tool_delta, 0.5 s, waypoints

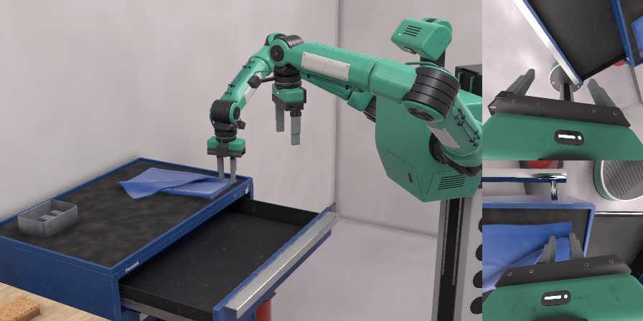R -62 714 1907, 0 100 1, 94 1 -34, 27. L 105 477 1569, 0 100 0, -25 0 97, 110. Camera 1702, -1 33 94, 100 3 0

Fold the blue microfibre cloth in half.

R497496444504499489506 L500500500
